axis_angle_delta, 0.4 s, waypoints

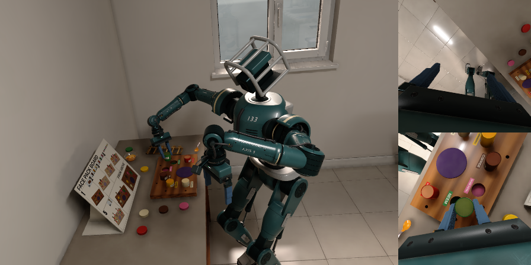R 354 -421 84, -5 46 -88, 99 11 1, 38. L 469 299 351, 0 0 -100, 0 -100 0, 110. Base. Camera 892 992 1017, -42 -77 -47, -85 51 -9

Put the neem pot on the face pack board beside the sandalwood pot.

right position: -3.0 1.2 -2.1; rotation: 0.02 0.04 1.00 6.5; gripper: 2.9
left position: 0.0 0.0 0.0
base: 0.0 0.0 0.0
